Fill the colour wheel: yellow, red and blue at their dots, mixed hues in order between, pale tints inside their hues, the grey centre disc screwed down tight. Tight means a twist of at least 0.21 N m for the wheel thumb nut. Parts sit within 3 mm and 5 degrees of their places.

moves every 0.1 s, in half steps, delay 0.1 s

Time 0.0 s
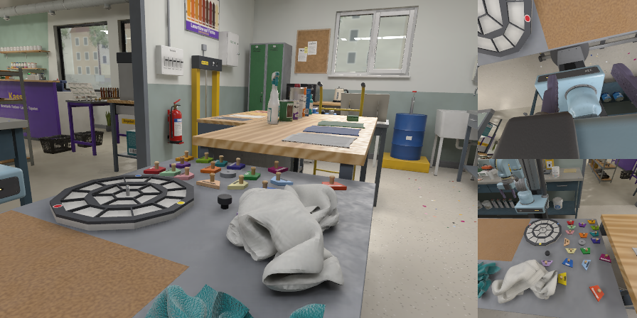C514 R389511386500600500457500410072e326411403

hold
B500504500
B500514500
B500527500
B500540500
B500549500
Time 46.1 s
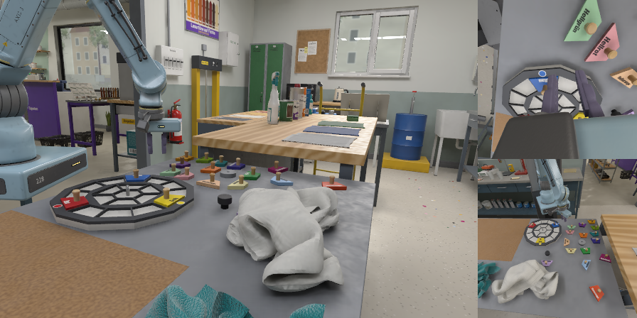C514 R444548464498600507598501522025e400432443

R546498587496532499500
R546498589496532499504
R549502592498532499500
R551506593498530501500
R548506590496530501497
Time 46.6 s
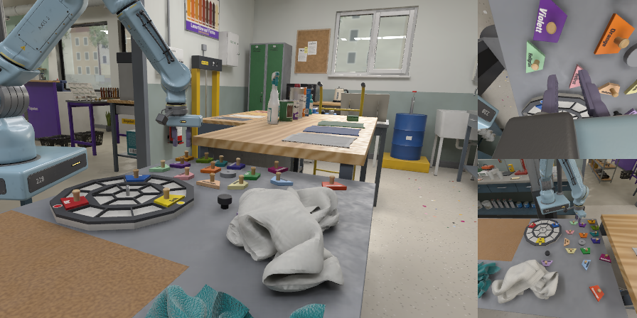C514 R457548489500600504600500492029e408437462

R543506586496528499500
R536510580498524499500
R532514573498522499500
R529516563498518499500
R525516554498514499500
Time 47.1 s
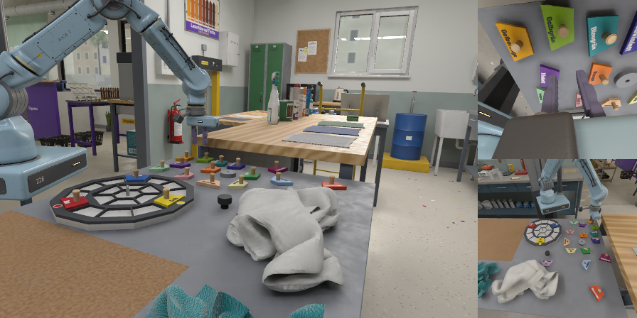C514 R469550513500600501594500465026e416448482

R520522537500512500500
R516526524500510500504
R509524511500506500500
R503518503
R500510500500500500497
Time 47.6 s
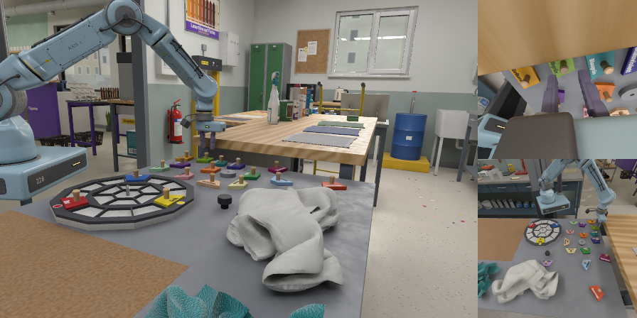C514 R474557521500600500590500457030e419455488

hold
hold
R500500500
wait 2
R501504498
R503510497
R503516497
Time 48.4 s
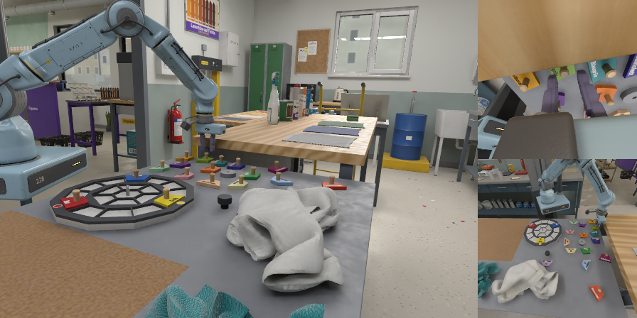C514 R474558521500600500590500457027e420456488

R501518498
R498520499
R498520499
R500514500
R500508500
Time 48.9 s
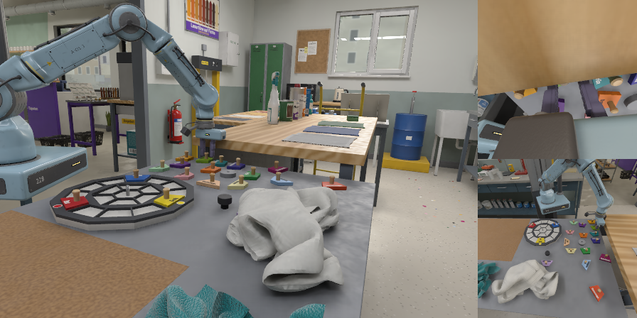C514 R474563520499600500590501457027e422458488

hold
hold
R500500500500502500484
hold
hold
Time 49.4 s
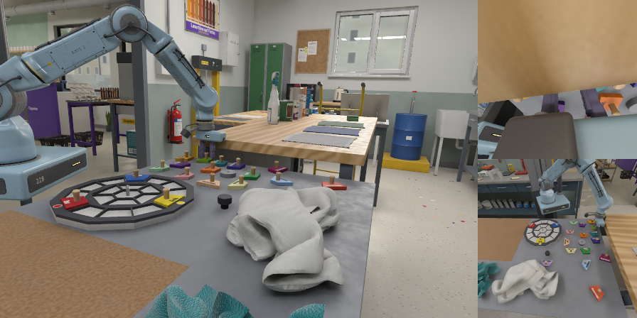C514 R474564520500600500590500456027e422459488

hold
hold
hold
R501484498500500500496
R501464496500500500505
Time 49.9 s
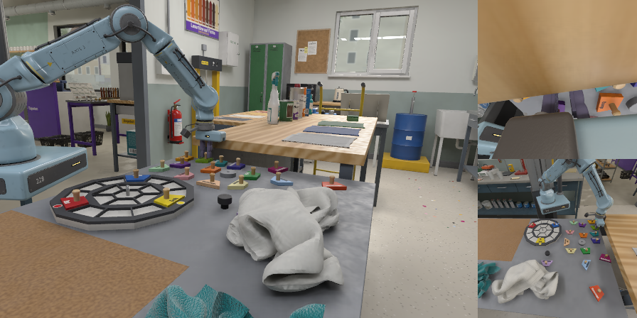C514 R474562520500600500590500456014e421458488

R499448496500506500500
R498442493500514500500
R497450474500524500500
R500462454501532502500e481468481
R498476445501536502500
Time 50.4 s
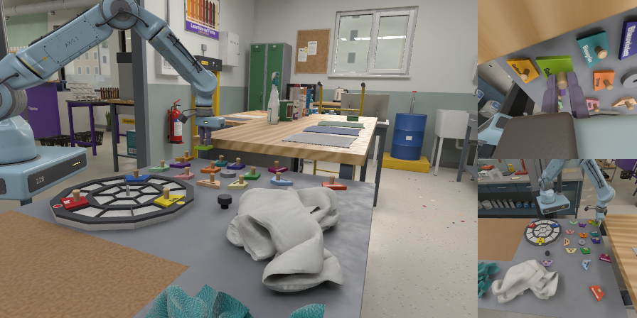C514 R474549514499600501581501441014e416449485

R497484447501536502500
R497490449501536502500
R496494451501538502500
R496496451500538500500
R496496451500536500500
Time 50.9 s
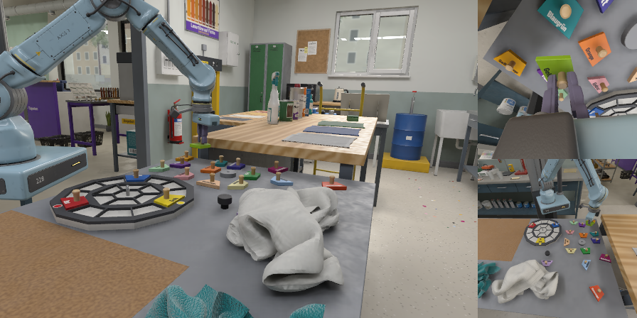C514 R473547502498600502558503419014e414445480

R496496453501536502500
R496496453501538502500
R499496456502536501500
R499498456502536501500
R497500455502536501500
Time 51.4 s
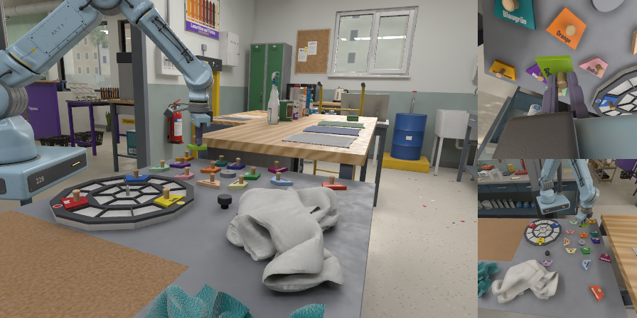C514 R472546488498600504523505403014e412441474

R496498457502538501500
R496498459502538501500
R495498455502538501500
R496498453502536501500
R497498455500536500500
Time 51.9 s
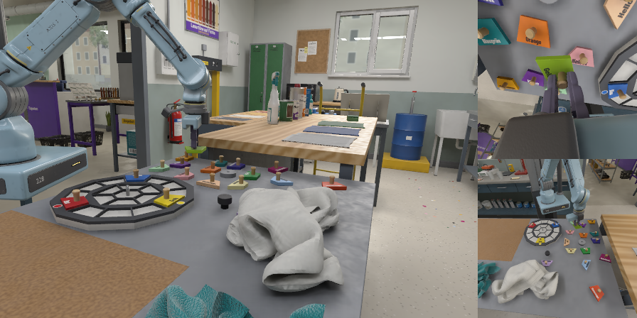C514 R471545477500600506491506401014e411440471

R499500456500536500500
R500502454502538501500
R501502450502538499500
R502500453502536499500
R500498454502536501500
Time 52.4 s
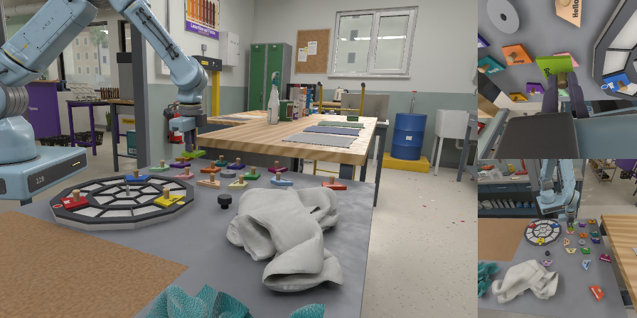C514 R471545462503600508454508412014e410439466

R499498456500536500500
R499498456501536498500
R499500456502536499500
R499502449502538499500
R497502449500538500500
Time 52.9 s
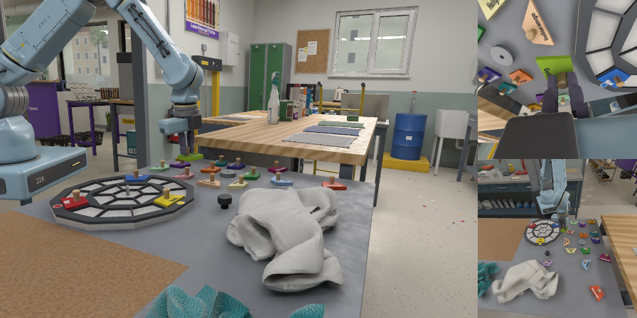C514 R471545451506600508429510430014e410438463

R494502450500536500500
R496504451501536498500
R499506448501538498500
R500506446501538498500
R499508443501536498500
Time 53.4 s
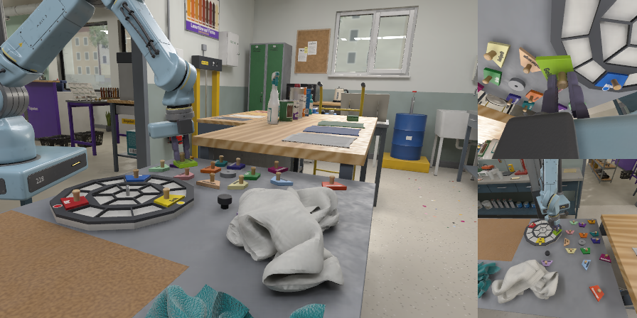C514 R470546437510599505409511460014e411439459

R495508440501536498500
R497512443501536498500
R497518449501532498500
R499528470501522498500
R500534487500514500500
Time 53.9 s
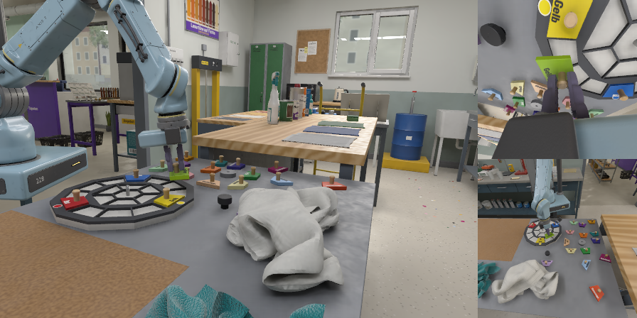C514 R469551422513599503401513492014e414443453

R501532498
R499522502
R498512501
hold
hold
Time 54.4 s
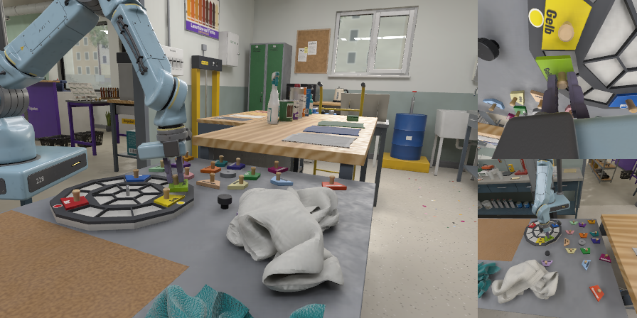C514 R469556422512599502401513495014e417446453

hold
R499502502500502500500
R499504502
R498504501
R498504501499500502500
hold
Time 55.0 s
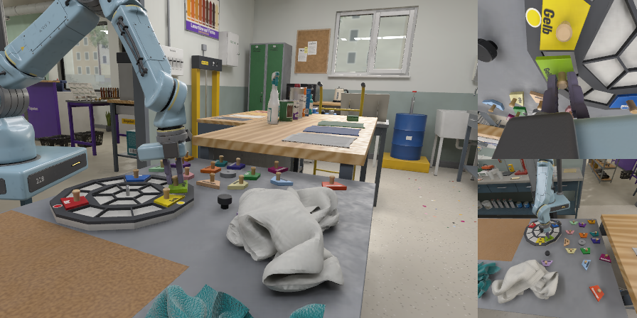C514 R469557422512599502401512496014e417446453

R500502500
hold
hold
hold
R500504500
R501508498
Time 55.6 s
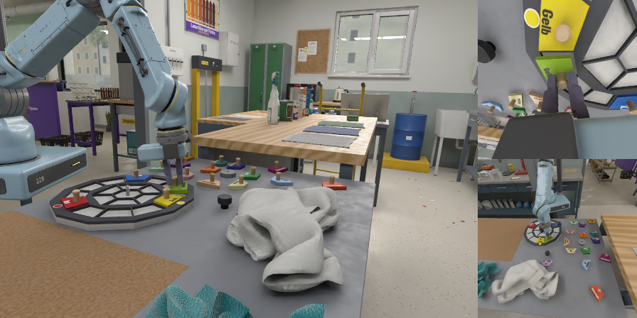C514 R468558422512599502401512496014e418447453

R501508498498500499500
R500504500
R498502501
R498500499
R497500497
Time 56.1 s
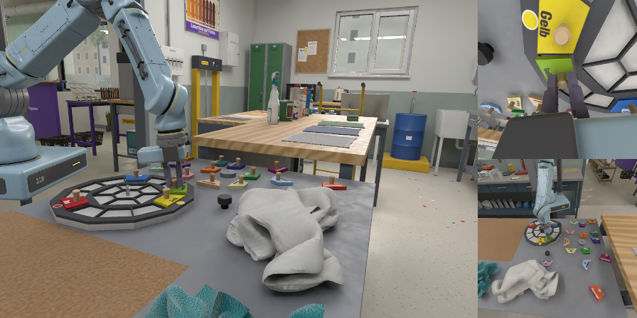C514 R468559422512599501401512496014e418447453

R496500499501500502500
R500502500500500506500
R502502501497500510500
R500504500496500511500
R500504500499500510500
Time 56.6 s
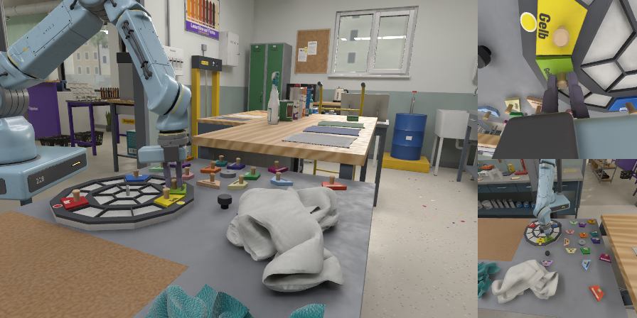C514 R468559422505600500400505495014e420449456

R502504501499500510500
R503504503500500508500
hold
hold
R502500501500500500514
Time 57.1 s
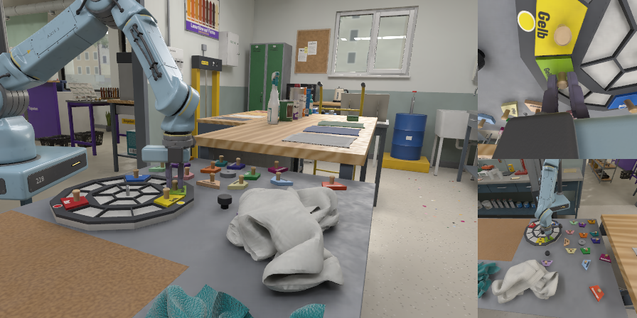C514 R468560422500600499400500496014e422452457

R502500501500500500511
hold
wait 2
R501500498
R502498499
hold
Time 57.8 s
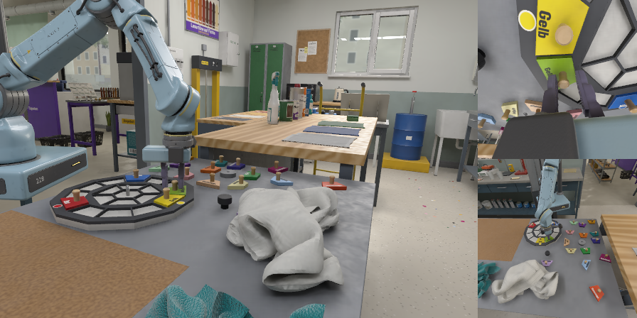C514 R469560422500600499400500495025e422452457

R502500501
hold
hold
R500484500
R501466502500498500500
R512456516498490499500
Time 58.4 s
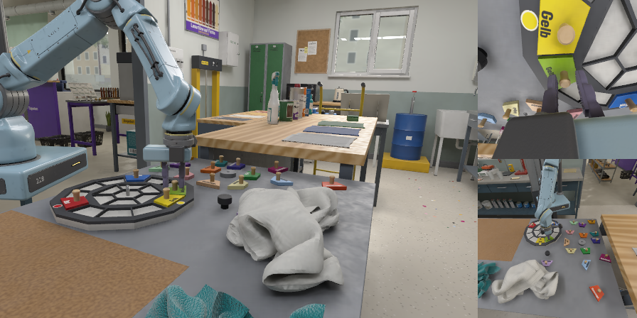C514 R469558422500600499400500495025e421450458

R528460532496480499500
R542470546492470498500
R553478554492466498500
R558486557492464500500
R558492557492464498500
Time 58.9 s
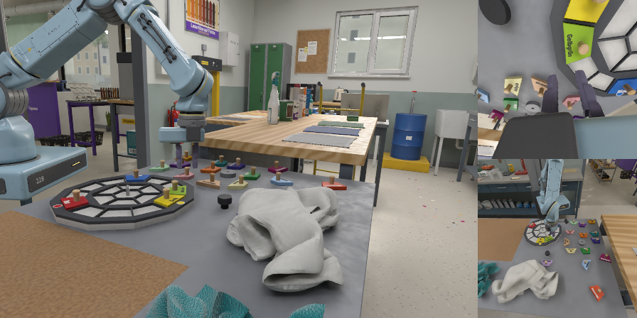C514 R479549433502600494404500472025e420450466

R553494558493464496500
R551496558493462496500
R550498555493462496500
R549500551493464496500
R549502551494464494500
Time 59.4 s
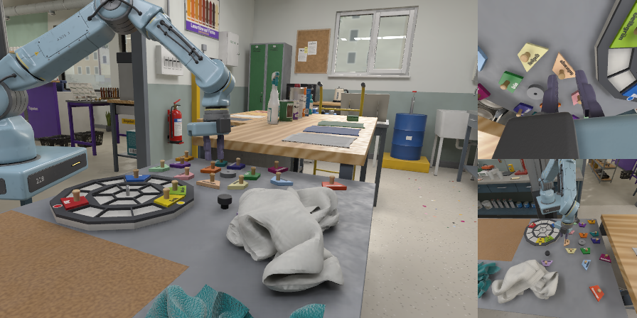C514 R494548448508599489420500440025e423455473

R551502553494464494504
R549500553495464494500
R551498553496462493500
R551500553496464493497
R553502554496464493500
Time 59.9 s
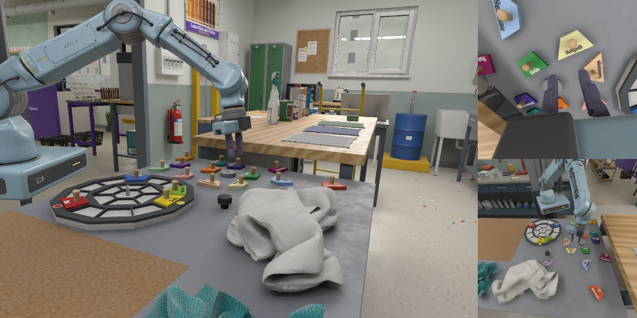C514 R506548461516598488443500418029e426460476

R553504552496464493500
R553504552497464491500
R552506556499464491500
R549508559499464491500
R551508559499464491500
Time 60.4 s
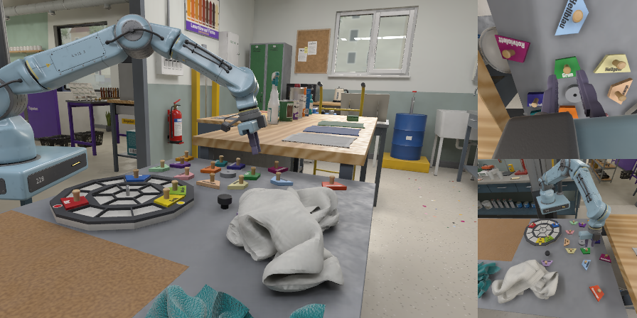C514 R522549478527596493477500403026e432472479

R551510559500466492500
R547514552500470492500
R539516543502474494504
R531520535501480496500
R523526526501484496500
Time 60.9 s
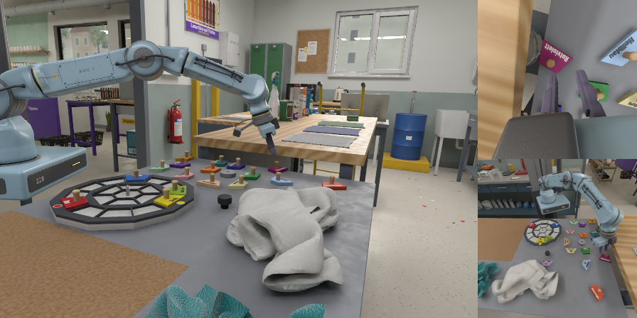C514 R533552491534594501504500400026e437487480

R512524516501490496497
R505520506501496498500
R501514502
hold
R500500500
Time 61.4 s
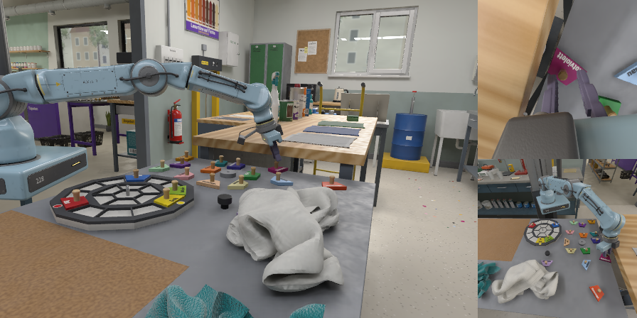C514 R536558495535593505513500401027e439497480

hold
hold
hold
R502502501501498498500
R506506502
R504510501
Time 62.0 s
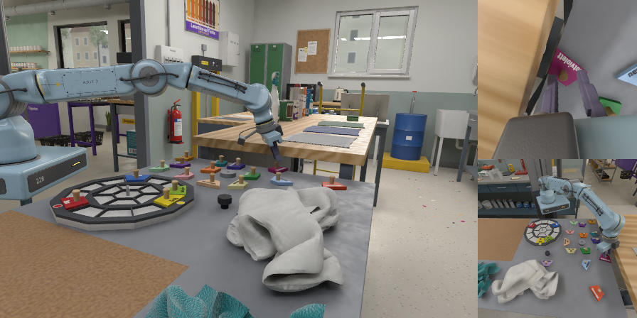C514 R536558495536593505513500401027e439496480

R502516501
R500514500
R500512500
R502508501
R502508501
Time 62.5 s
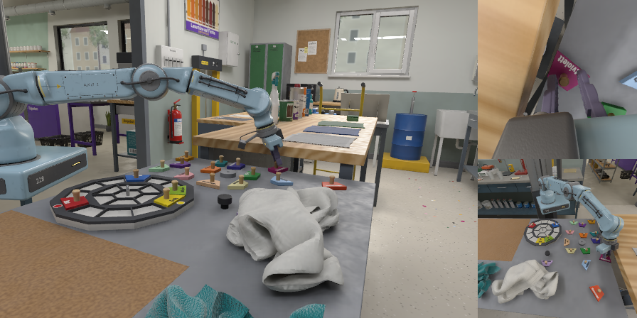C514 R537561495536593505513500401027e439500480

hold
hold
R500500500500500500484
hold
hold
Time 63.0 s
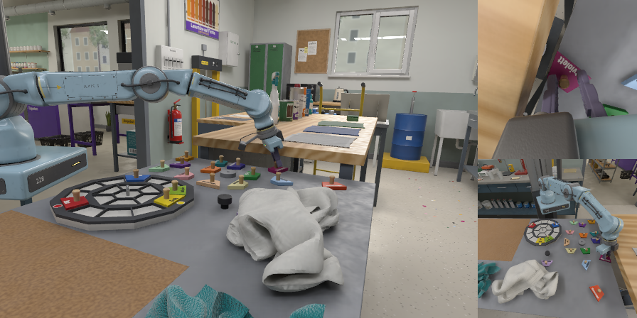C514 R537562495536593505513500401021e439501480

hold
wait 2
R500500500500500500496
R500500500500500500505
hold
hold
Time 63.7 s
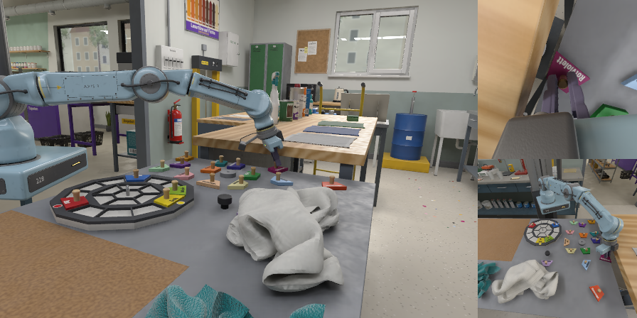C514 R537562495536593505513500401014e439501480

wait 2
R494484498
R487468496
R481450492500504500500
R479446487500508500500
R467452477498516499500
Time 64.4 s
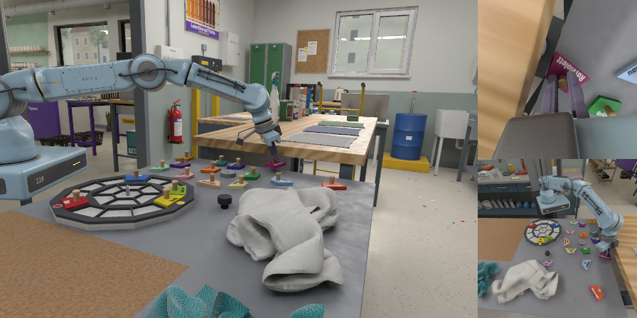C514 R534554494536593504511500401014e436487480

R453466469498522499500
R442476463498528499500
R435484453498532499500
R432488450498534501500
R431492452498536501500
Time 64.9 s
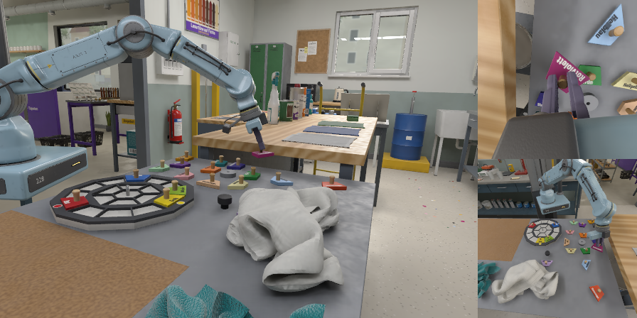C514 R520547484537593494487499401014e426463483

R432494454498536499500
R433496452498538499500
R435496453498536501500
R436498455498536501500
R436496457498536501500
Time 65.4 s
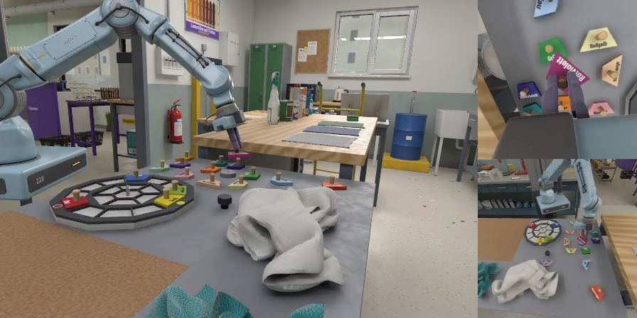C514 R501545471533592481454498411014e417451489

R437494460498536501500
R437496460498536501500
R438498458498536499500
R440500458498536501500
R440500458498538501500
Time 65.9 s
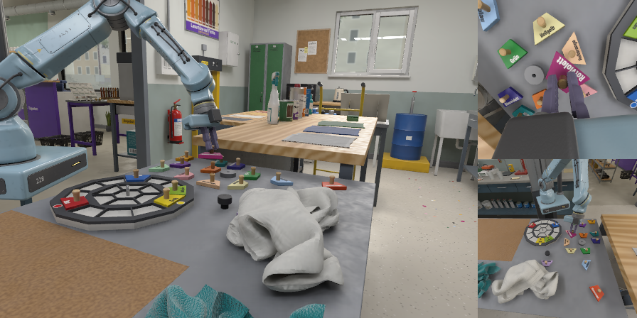C514 R486544461526592470429497429014e411447493

R440500457498538501500e486498525
R440498457498536501500
R440498457498536501500
R442498457498534501500
R440500457498536501500
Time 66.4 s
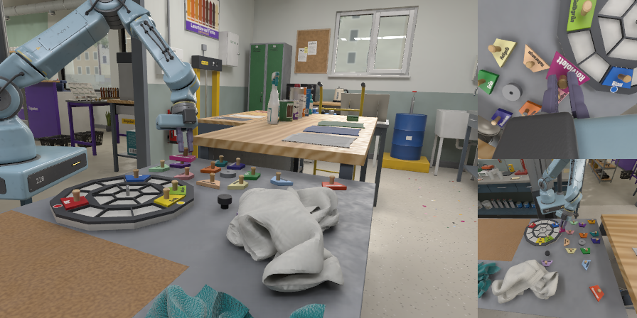C514 R467544447512591461408495461014e406445499

R438502456498536501500
R438502456498536501500
R436500455499536502500
R434500457499536502500
R432500456499536504500
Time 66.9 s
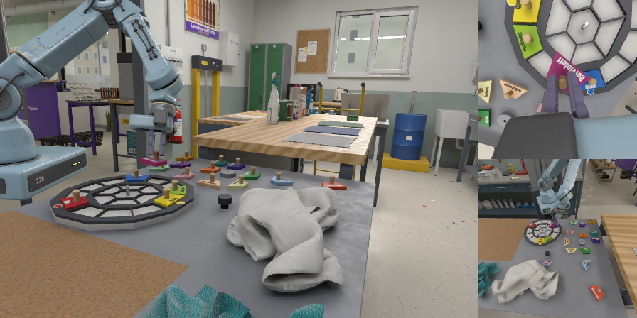C514 R450544435497591458400494495014e406444498

R431502458497536503500
R431504458498536501500
R432504456499536502500
R429502451499536502500
R429504453499534502500
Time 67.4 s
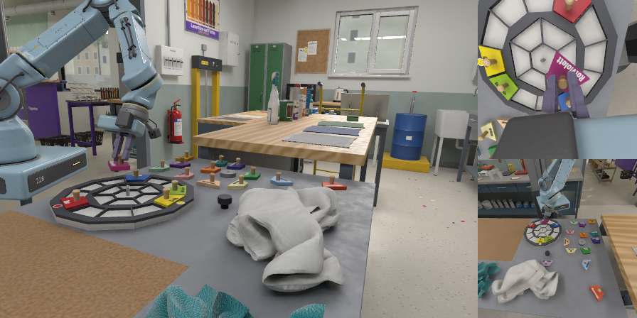C514 R431545423481590461405492529014e408444494

R435506459499530502500
R442512463499526502500
R449518468499522502500
R463526478499516502500
R482532490500510500500
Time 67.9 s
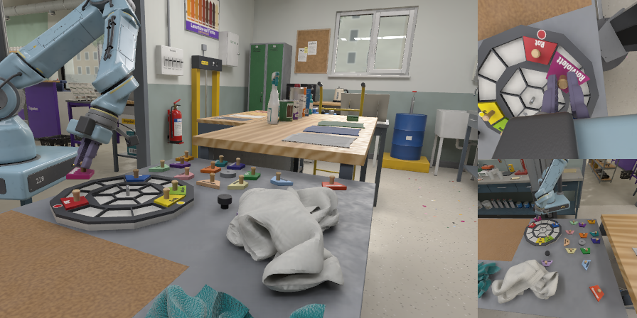C514 R415548413471590467415492552014e413446485

R495532496500504500500
R500526500
R502516501
hold
R500500500
